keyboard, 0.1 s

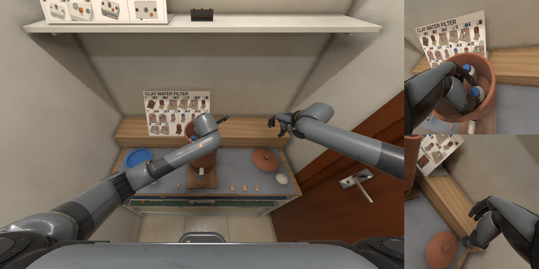R 375 509 459, 10 99 5, -27 -2 96, 52, tips 17 12 124, 27 81 125, 6 81 124, -13 41 66. L 35 541 437, 33 95 2, 52 -16 -84, 16, tips 17 -24 124, 26 -69 125, 6 -44 75, -13 -40 66. Base. Head 0 50. Camera 876, 0 77 64, 100 0 0

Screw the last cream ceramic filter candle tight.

L> x3 index 0 3 0
